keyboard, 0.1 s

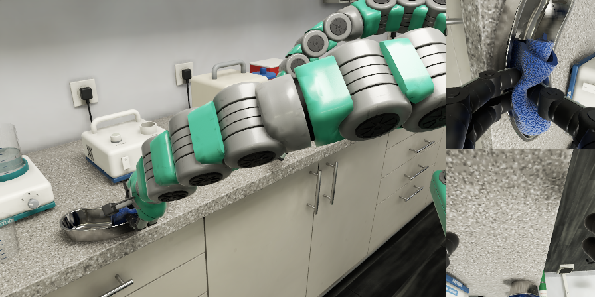R 103 416 932, -38 86 -33, 65 -1 -76, 110, tips 0 -64 145, 12 63 147, -12 63 146. L -189 408 613, -43 69 58, -42 -72 55, 2, tips 0 12 145, 12 -7 147, -12 -7 148. Camera 473, -1 41 91, 100 2 0

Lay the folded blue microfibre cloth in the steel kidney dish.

L> d1 f1 s2 i1 j1 x2
